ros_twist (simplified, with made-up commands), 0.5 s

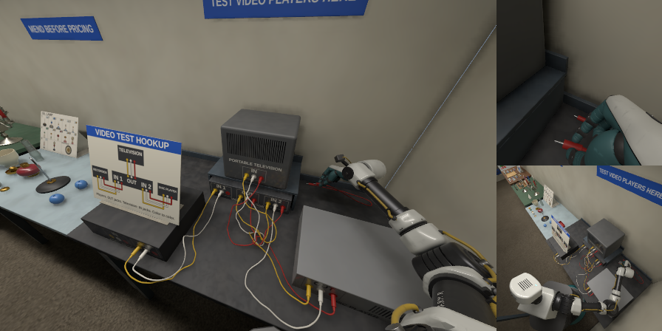R 517 -575 119, 25 39 -89, 84 -55 -1, 1, tips 16 34 124, 16 56 125, 7 45 65, -10 43 58, -21 41 52. Base. Head -21 32. Camera 104 -39 629, 75 -31 -58, -36 -93 2

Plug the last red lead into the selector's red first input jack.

twist: {linear: {x: -0.009, y: 0.003, z: 0.023}, angular: {x: -0.01, y: -0.01, z: 0.00}}
gripper: {position: 0.000}
thumb: {thumb_x: 0.000, thumb_y: 0.000, thumb_z: 0.000}
index: {index_x: 0.000, index_y: 0.000, index_z: 0.000}
middle: {middle_x: 0.000, middle_y: 0.000, middle_z: 0.000}
ring: {ring_x: 0.000, ring_y: 0.000, ring_z: 0.000}
little: {little_x: 0.000, little_y: 0.000, little_z: 0.000}
cmd_vel: {linear: {x: 0.000, y: 0.000}, angular: {z: 0.000}}
head: {pan: 0.00, tilt: 0.00}
